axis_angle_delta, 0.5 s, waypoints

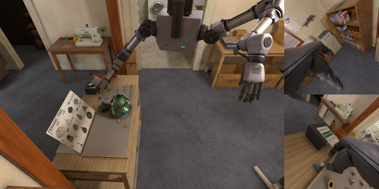R 183 -682 942, 0 1 -100, -83 -55 0, 13, tips 15 27 124, 22 66 126, 5 43 74, -11 40 66, -27 38 59. L 488 386 1466, 0 0 -100, -100 0 0, 96, tips 15 12 123, 26 -105 124, 5 -106 125, -16 -106 122, -40 -102 103. Base. Camera 1178 138 1996, -69 -25 -68, -32 95 -4

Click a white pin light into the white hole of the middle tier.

right position: 0.4 0.4 -5.5; rotation: -0.06 0.02 -1.00 7.6; gripper: 1.3; thumb: 0.0 -0.1 0.0; index: 0.0 0.0 0.0; middle: 0.0 0.0 0.0; ring: 0.0 0.0 0.0; little: 0.0 0.1 0.0
left position: 0.0 0.0 0.0; rotation: -0.98 0.01 -0.20 0.1
base: 0.0 0.0 0.0
